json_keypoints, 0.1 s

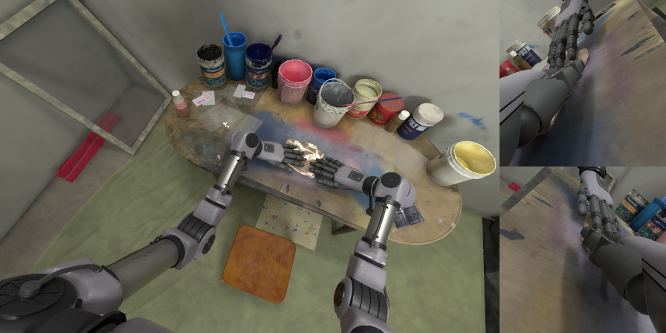R 578 -140 479, 6 24 -97, 23 94 24, 30, tips 56 104 74, 30 143 97, 5 154 102, -20 145 98, -44 122 85. L 575 68 468, 12 -26 -96, -36 89 -28, 30, tips 56 -104 74, 30 -144 97, 5 -153 102, -20 -147 96, -44 -122 85. Base. Camera 216 25 1197, 39 18 -91, 42 -91 0
{"right": {"points": [570.9, -168.8, 595.9, 572.3, -163.9, 473.4, 583.8, -117.1, 485.5], "thumb": [55.6, 103.7, 74.2], "index": [30.3, 143.2, 97.1], "middle": [5.0, 153.6, 101.6], "ring": [-20.1, 144.7, 97.6], "little": [-44.3, 122.0, 85.3]}, "left": {"points": [560.4, 98.5, 583.1, 565.6, 89.6, 461.0, 583.5, 45.6, 475.0], "thumb": [56.0, -103.9, 74.2], "index": [30.3, -143.6, 96.9], "middle": [5.0, -153.2, 102.0], "ring": [-20.3, -146.6, 95.7], "little": [-44.3, -122.0, 85.4]}, "base": [0.0, 0.0, 0.000]}

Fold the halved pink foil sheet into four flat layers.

{"right": {"points": [569.8, -168.7, 579.2, 571.2, -164.1, 456.7, 582.8, -116.8, 468.9], "thumb": [56.2, 103.5, 74.1], "index": [30.1, 142.7, 96.8], "middle": [5.0, 153.2, 101.4], "ring": [-19.8, 144.3, 97.9], "little": [-43.8, 122.0, 85.5]}, "left": {"points": [559.7, 103.0, 576.1, 564.5, 91.8, 455.5, 577.4, 60.6, 463.9], "thumb": [55.9, -103.3, 74.1], "index": [29.9, -143.5, 97.1], "middle": [5.0, -137.5, 116.2], "ring": [-20.2, -146.9, 95.6], "little": [-44.1, -122.0, 85.3]}, "base": [-0.1, 0.1, 0.000]}
